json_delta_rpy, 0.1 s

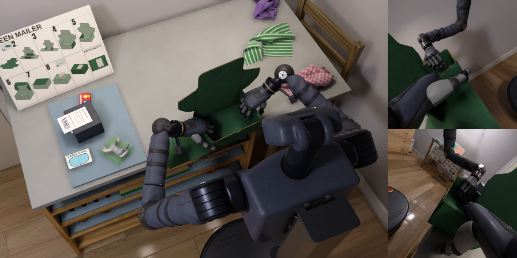R 469 -112 822, -2 17 -99, -12 98 17, 38, tips 20 0 125, 22 53 123, 4 53 123, -12 54 120, -28 55 108. L 442 97 806, -4 -28 -96, -7 96 -28, 0, tips 88 -67 85, 22 -82 125, 9 -75 121, -13 -80 122, -33 -82 110. Base. Camera -342 435 2307, 48 -18 -86, -35 -94 0

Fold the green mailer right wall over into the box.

{"right": {"position": {"x": -1.2, "y": 1.5, "z": -0.2}, "rotation": {"roll": 1.2, "pitch": 0.0, "yaw": -0.2}, "grip": 0.47, "thumb": {"thumb_x": 0.0, "thumb_y": -1.9, "thumb_z": -0.5}, "index": {"index_x": 0.2, "index_y": -1.1, "index_z": -1.2}}}
